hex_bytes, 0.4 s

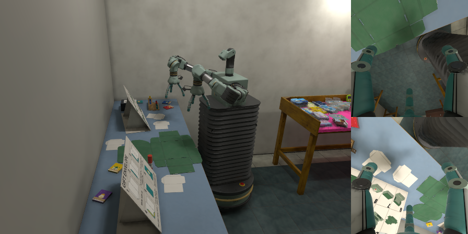R -14 650 1976, 0 100 0, 28 0 -96, 142, tips 0 -82 147, 71 41 147, -71 41 147. L 144 624 1632, 0 100 0, -28 0 96, 142, tips 0 82 147, 71 -41 147, -71 -41 147. Base. Camera 896, 0 40 92, 100 0 0

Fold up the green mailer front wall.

7FC8068018078008000008008008008008008008008008008047FA8037F9800800000800800800800800800800800800857E13767
